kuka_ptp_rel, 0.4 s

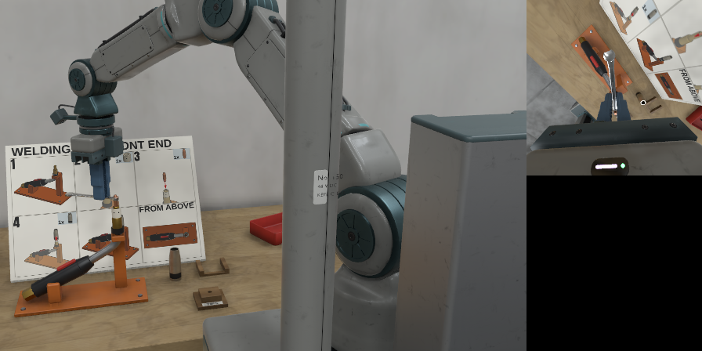R joints -25 43 17 74 -13 64 -15, 561 352 1017, 0 0 -100, 85 -53 0, 8. Torso joints 555. Base. Camera -571 330 1373, 93 -25 -28, -26 -97 1

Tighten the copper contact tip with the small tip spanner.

PTP_REL {A1 0.06, A2 0.17, A3 -0.05, A4 0.40, A5 -0.05, A6 -0.55, A7 0.00}
GRIP(0.0)
